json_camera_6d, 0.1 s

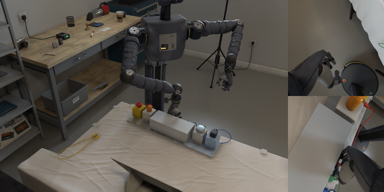R 218 165 1643, 45 89 5, -57 25 78, 0, tips 15 36 105, 19 56 107, 6 45 63, -10 43 56, -22 42 50. L 542 -60 1827, -61 58 54, -73 -67 -10, 11, tips 17 -29 106, 17 -66 108, 6 -43 74, -10 -40 66, -22 -39 60. Base. Camera 1081, 0 -83 -55
{"right": {"position": [0.218, 0.165, 1.643], "rotation": [-0.685, 0.381, -0.621, -0.571, 0.249, 0.782], "gripper": 0.000, "thumb": [0.015, 0.036, 0.105], "index": [0.019, 0.056, 0.107], "middle": [0.006, 0.045, 0.063], "ring": [-0.010, 0.043, 0.056], "little": [-0.022, 0.042, 0.050]}, "left": {"position": [0.542, -0.060, 1.827], "rotation": [-0.302, 0.456, -0.837, -0.731, -0.674, -0.103], "gripper": 0.011, "thumb": [0.017, -0.029, 0.106], "index": [0.017, -0.066, 0.108], "middle": [0.006, -0.043, 0.074], "ring": [-0.010, -0.040, 0.066], "little": [-0.022, -0.039, 0.060]}, "base": [0.000, 0.000, 0.000]}

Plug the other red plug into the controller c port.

{"right": {"position": [0.212, 0.171, 1.632], "rotation": [-0.689, 0.376, -0.620, -0.568, 0.251, 0.784], "gripper": 0.000, "thumb": [0.020, 0.053, 0.095], "index": [0.023, 0.038, 0.095], "middle": [0.006, 0.045, 0.063], "ring": [-0.010, 0.043, 0.056], "little": [-0.022, 0.042, 0.050]}, "left": {"position": [0.541, -0.059, 1.825], "rotation": [-0.303, 0.459, -0.836, -0.732, -0.673, -0.104], "gripper": 0.011, "thumb": [0.017, -0.029, 0.106], "index": [0.017, -0.066, 0.108], "middle": [0.006, -0.043, 0.074], "ring": [-0.010, -0.040, 0.066], "little": [-0.021, -0.039, 0.059]}, "base": [0.000, 0.000, 0.000]}
